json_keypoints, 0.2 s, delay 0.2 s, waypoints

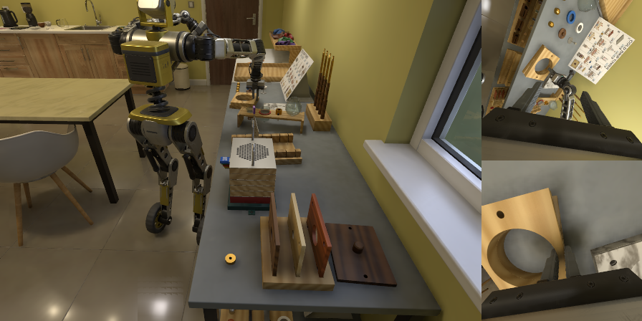R 543 -322 40, 0 0 -100, 13 -99 0, 13. L 573 -13 358, 16 -71 -69, 49 -55 68, 75. Base. Camera -1073 -751 653, 79 26 -55, 31 -95 0
{"right": {"points": [542.6, -321.7, 160.5, 540.7, -306.0, 40.4, 544.8, -338.2, 40.5]}, "left": {"points": [554.6, 72.1, 439.7, 596.6, -39.3, 389.9, 550.3, 12.8, 325.1]}, "base": [0.0, 0.0, 0.000]}

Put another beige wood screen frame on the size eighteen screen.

{"right": {"points": [542.7, -321.9, 174.0, 541.5, -311.6, 54.0, 544.0, -331.8, 54.0]}, "left": {"points": [554.2, 72.8, 439.8, 596.2, -38.6, 389.9, 549.9, 13.7, 325.2]}}
